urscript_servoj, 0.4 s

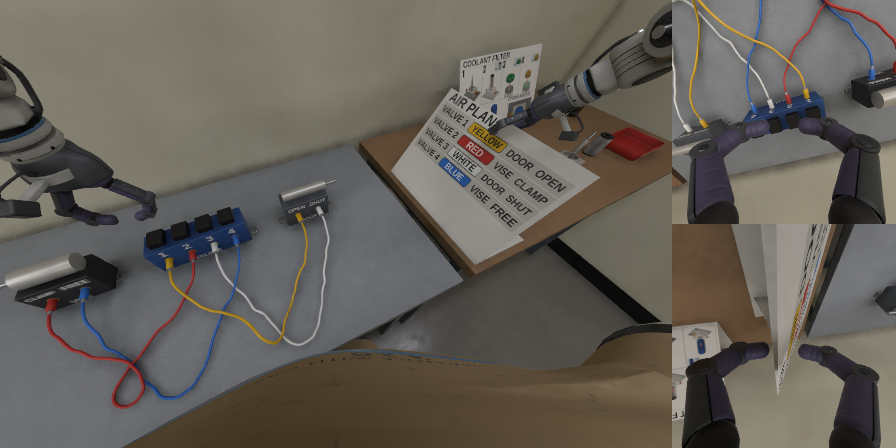R joints 115 56 -123 53 -57 37 -3, 537 -513 235, 47 31 -83, -25 95 21, 30, tips 0 -24 130, 0 23 130. L joints 135 36 -125 107 -73 31 65, 380 297 255, 1 0 -100, 0 100 0, 30, tips 0 23 130, 0 -23 131. Torso joints 568. Base. Head -10 54. Camera 90 -14 568, 57 -10 -81, -18 -98 0
servoj([2.0097, 0.9784, -2.1402, 0.9200, -0.9890, 0.6392, -0.0585]) # right
rq_move(194) # right
set_thumb([0.000, -0.024, 0.130]) # right
set_index([0.000, 0.023, 0.130]) # right
servoj([2.3587, 0.6282, -2.1881, 1.8747, -1.2769, 0.5374, 1.1324]) # left
rq_move(195) # left
set_thumb([0.000, 0.023, 0.130]) # left
set_index([0.000, -0.023, 0.131]) # left
set_torso([0.568])
set_base([0.000, 0.000, 0.0000])
set_head([-0.1764, 0.9440])

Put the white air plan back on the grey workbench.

servoj([2.0152, 0.9848, -2.1379, 0.9295, -0.9926, 0.6330, -0.0583]) # right
servoj([2.3581, 0.6276, -2.1884, 1.8733, -1.2768, 0.5379, 1.1316]) # left
set_head([-0.1741, 0.9440])
